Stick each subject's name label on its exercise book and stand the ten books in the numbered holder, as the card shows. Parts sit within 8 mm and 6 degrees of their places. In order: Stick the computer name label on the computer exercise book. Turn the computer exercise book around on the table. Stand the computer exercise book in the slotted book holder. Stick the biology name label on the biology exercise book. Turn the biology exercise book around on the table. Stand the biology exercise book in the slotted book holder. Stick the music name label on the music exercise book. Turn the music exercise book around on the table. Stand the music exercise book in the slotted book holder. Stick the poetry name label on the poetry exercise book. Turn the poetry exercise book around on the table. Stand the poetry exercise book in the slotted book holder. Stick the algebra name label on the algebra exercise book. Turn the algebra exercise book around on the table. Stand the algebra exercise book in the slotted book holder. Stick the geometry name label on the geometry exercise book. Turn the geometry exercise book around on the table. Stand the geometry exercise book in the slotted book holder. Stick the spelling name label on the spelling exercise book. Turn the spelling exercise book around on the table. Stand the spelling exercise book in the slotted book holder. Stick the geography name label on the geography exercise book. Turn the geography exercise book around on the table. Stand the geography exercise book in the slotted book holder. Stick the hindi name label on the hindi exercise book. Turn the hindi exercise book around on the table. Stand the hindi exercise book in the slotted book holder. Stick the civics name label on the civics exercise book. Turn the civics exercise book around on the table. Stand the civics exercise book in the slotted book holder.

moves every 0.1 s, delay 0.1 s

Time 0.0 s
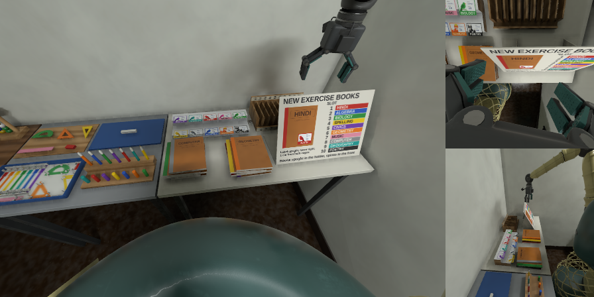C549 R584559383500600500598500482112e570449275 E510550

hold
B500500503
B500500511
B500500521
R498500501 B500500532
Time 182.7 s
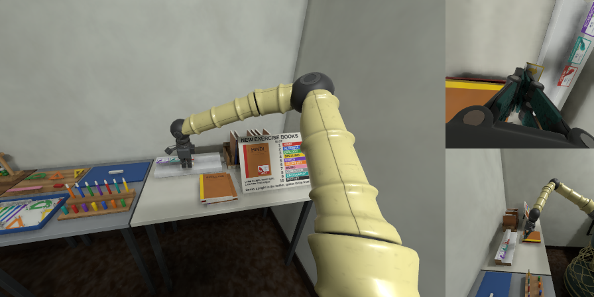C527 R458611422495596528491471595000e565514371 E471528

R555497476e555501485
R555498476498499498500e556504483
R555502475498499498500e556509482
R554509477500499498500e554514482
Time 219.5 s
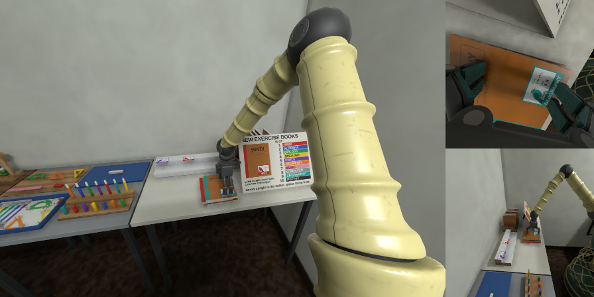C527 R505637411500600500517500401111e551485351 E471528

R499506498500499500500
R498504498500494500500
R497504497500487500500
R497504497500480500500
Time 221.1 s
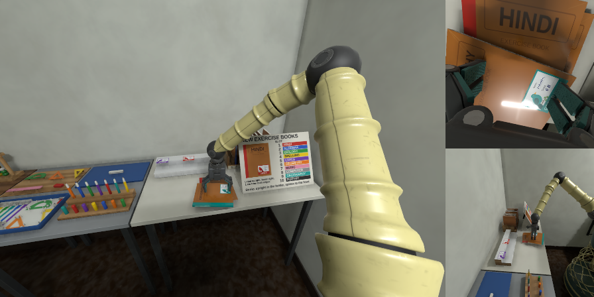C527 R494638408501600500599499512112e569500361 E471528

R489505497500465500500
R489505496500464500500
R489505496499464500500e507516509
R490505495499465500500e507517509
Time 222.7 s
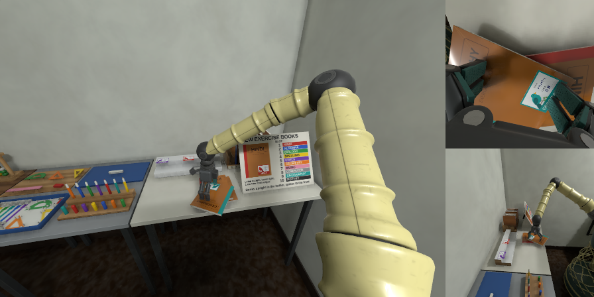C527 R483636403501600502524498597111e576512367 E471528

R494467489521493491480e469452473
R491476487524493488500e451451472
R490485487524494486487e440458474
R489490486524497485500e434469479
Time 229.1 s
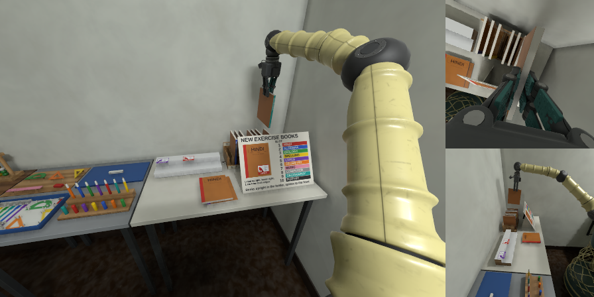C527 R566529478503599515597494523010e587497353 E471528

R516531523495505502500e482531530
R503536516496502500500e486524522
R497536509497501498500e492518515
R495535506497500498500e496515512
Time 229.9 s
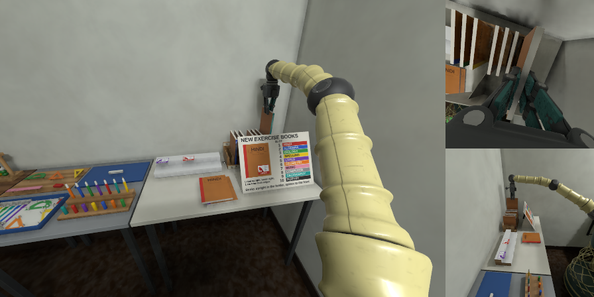C527 R572560490502600502599498517010e579517369 E471528

R498515500
R498504499
hold
hold
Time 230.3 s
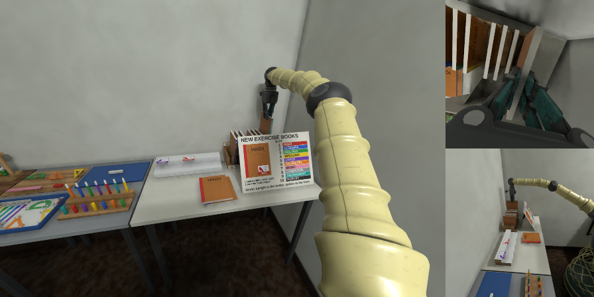C527 R572567491502600501599498517010e579520371 E471528

hold
hold
hold
hold
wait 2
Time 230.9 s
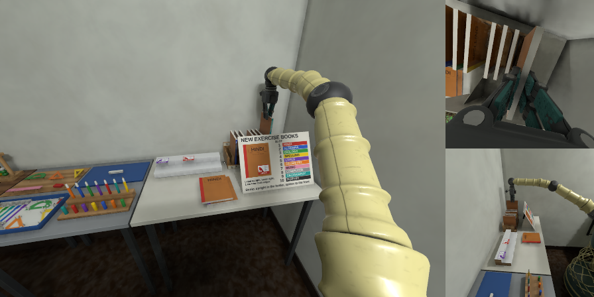C527 R572566491502600501599498517010e580520371 E471528

R499510498
R498524498
R499532500
R499533502501500501500
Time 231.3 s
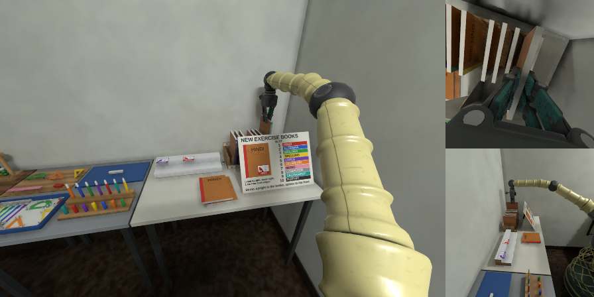C527 R571574491502600501599498517010e581521370 E471528

R498532502
R499529501501500500500e509510502
R499525501
R500521500
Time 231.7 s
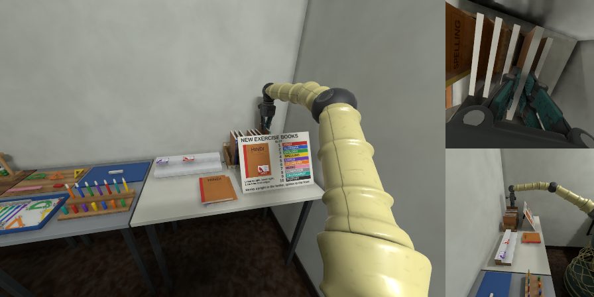C527 R571588492501600502599498517010e585525371 E471528

R500519500499500500500
R499517500499500500514
R498510500499500500506
hold
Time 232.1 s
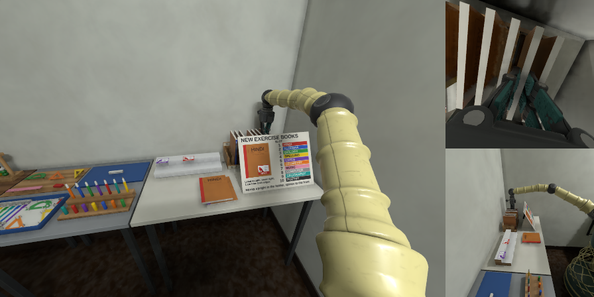C527 R571597492501600501599499517014e585528372 E471528

hold
hold
R500499500
hold
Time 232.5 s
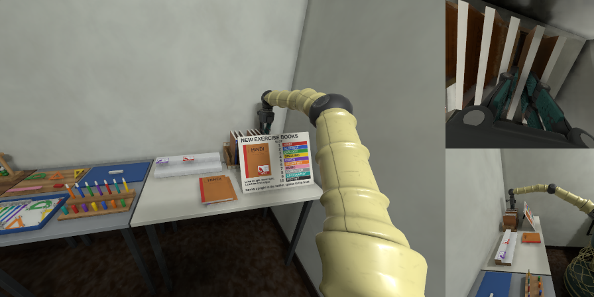C527 R571597492501600500599499517017e585529373 E471528

hold
hold
R499484499
R498469498501500499500
R492457496502502497500
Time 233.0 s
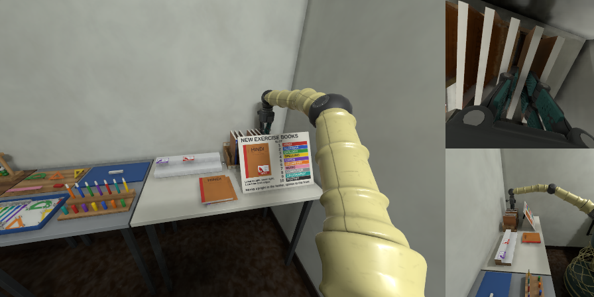C527 R571595492501600500599499517016e584528373 E471528

R483455493503504493508
R467466489507508486500e483464486
R453481484512512481514
R445492481516514481500
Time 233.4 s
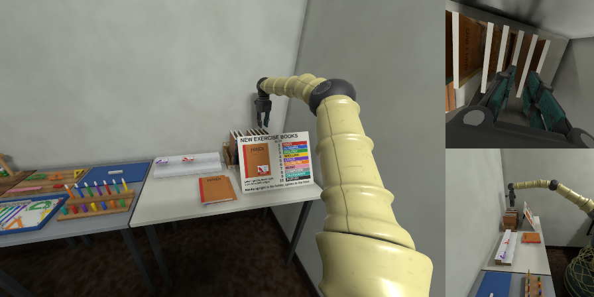C527 R563579490512599506599487510025e578516368 E471528

R443498481519515485505
R444503482523515491500e463463479
R447507484526515497500e462466478
R451512484528514503500e460468477
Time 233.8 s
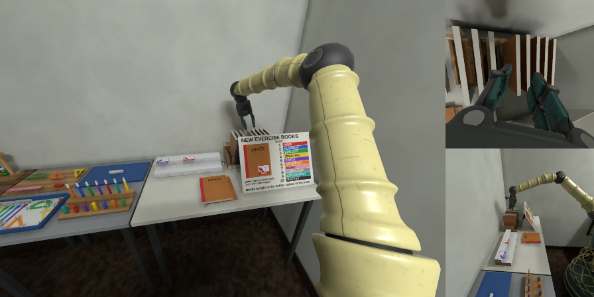C527 R540577483538588527592466481039e564497360 E471528

R448512483528513507500e456471476
R445511481524512512500
R444514481520513516500
R445517482514514519500e461492488
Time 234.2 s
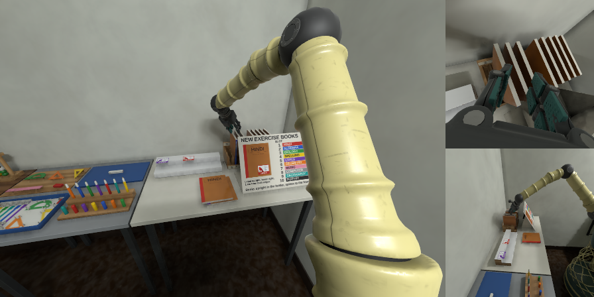C527 R517582476539576553587488453039e544484350 E471528

R445517482509513521500e472498494
R446515482505514522500e481501498
R447516482502514523500e487504502
R445518482498514524500e493507506
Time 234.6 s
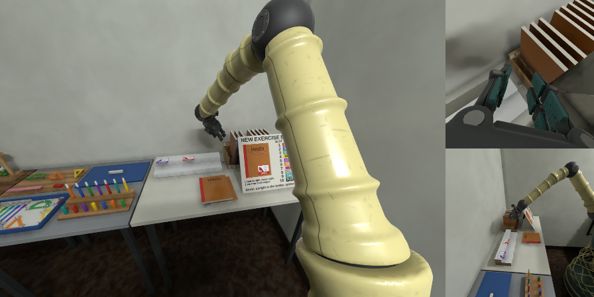C527 R493590468528576558574522436039e529482346 E471528

R445519482495515525500e497510510
R445521484493516525500e498514514
R446524486492515524500e497519518
R449527490492515522500e496522519
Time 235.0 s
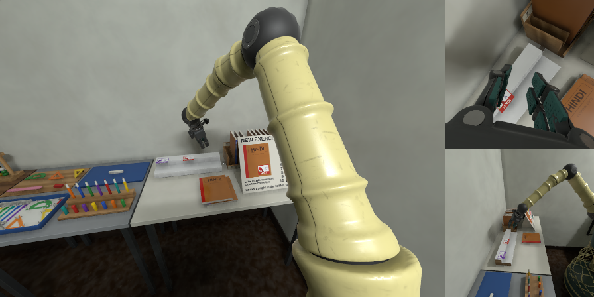C527 R469598461511586550545540420039e525487350 E471528

R455529493492514519500e495524520
R468527498494509514500e496522518
R482522503497505508500e497518514
R493512503498502504500e500511509
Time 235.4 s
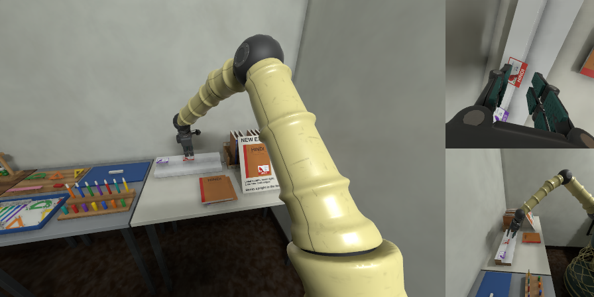C527 R450610458496592540518540410039e521496357 E471528

R498504501e502504504
Re502500501
hold
hold
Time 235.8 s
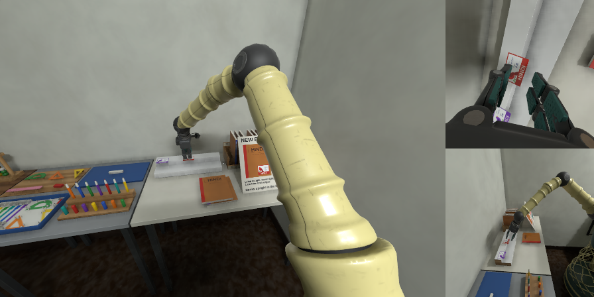C527 R448614459494592538515539409039e521499360 E471528

hold
hold
R501500500
hold
hold
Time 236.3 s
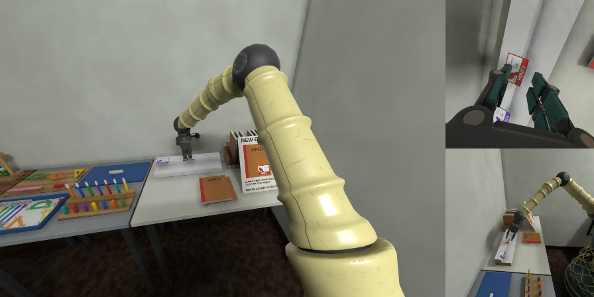C527 R449614459494592538515539409039e521499360 E471528

hold
R499510504
R498520509
R497525511e493518511
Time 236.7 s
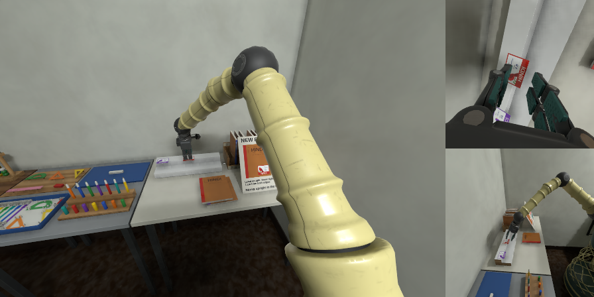C527 R449617460494592538515539409039e521500361 E471528

R498521510e495516510
R499515507e496513507
R499510506501500500500e497510505
R499506506e498507504
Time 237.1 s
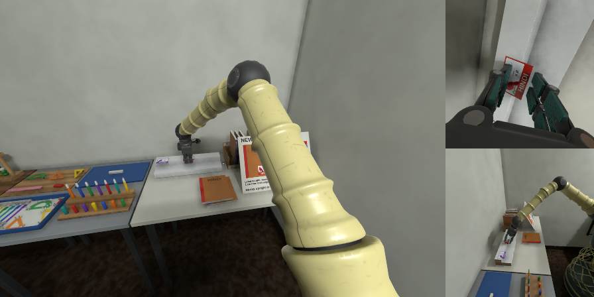C527 R448625464494592538515539409039e518507365 E471528

R499501506
R499496504499500500500
R499494502497500499500
R499494502492500498500
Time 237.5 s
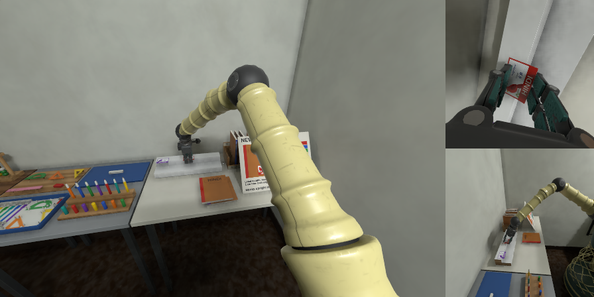C527 R447625466494593537515538409039e518510367 E471528

R499495503488500498500
R500496502491500499500
R500499500496500500500
R499498499
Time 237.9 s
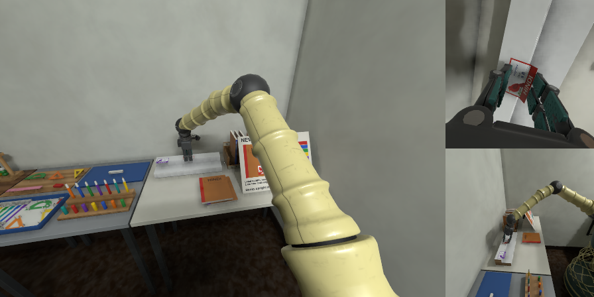C527 R447624467496597525516525404039e520515370 E471528

R500499500500500500476
R500500500
hold
hold
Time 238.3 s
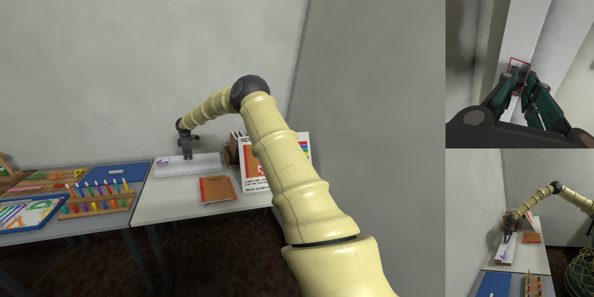C527 R447623467496597524516525404014e521516371 E471528

R500500499499500500500
R500501498493500499500
R501503498487500497485
R500504499486500497500
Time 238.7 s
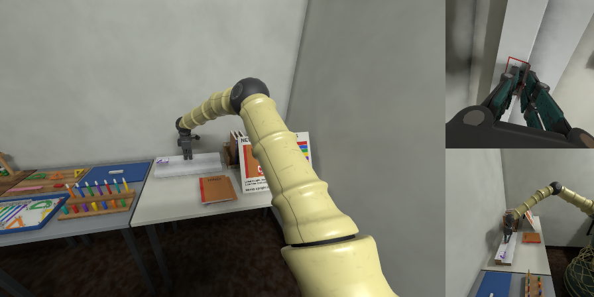C527 R447624467497598518516518403015e521518372 E471528

R499503500488500498500
R499501501493500499500
hold
hold
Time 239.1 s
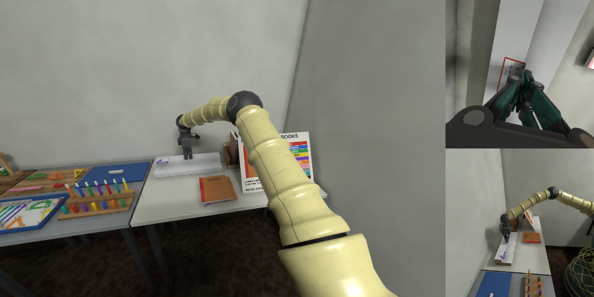C527 R447625466500600503516503401000e518527376 E471528

R500498500500500505500e515500503
R501496501499500510500
R502494501498500513500
R503492500498500512500
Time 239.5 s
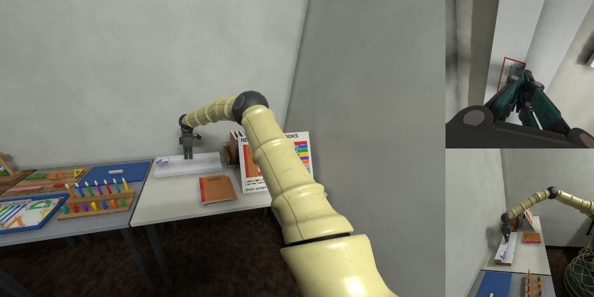C527 R448624466491600502516503401000e523527377 E471528

R502489500499500509500
R501487499499500506500
R499479500500500500500
R497471500501500494500
